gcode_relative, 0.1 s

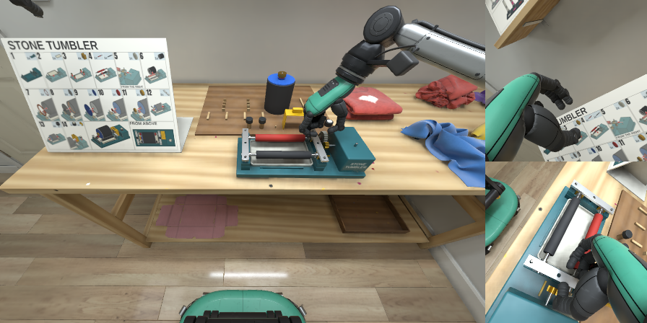R 531 -210 92, -12 -31 -94, 4 95 -31, 12, tips 18 28 106, 18 66 108, 7 44 73, -10 41 64, -22 39 58. L 574 336 352, 48 9 -87, -86 -15 -49, 38, tips 15 -20 125, 24 -73 125, 6 -73 125, -10 -40 66, -21 -39 59. Base. Head 0 34. Camera 201 0 374, 65 0 -76, 0 -100 0

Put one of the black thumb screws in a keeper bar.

T1 G91 G1 X0.0 Y-0.1 Z0.8 A0.0 B0.0 C0.0 S12.3
T2 G91 G1 X0.0 Y0.0 Z0.0 A0.0 B0.0 C0.0 S37.9
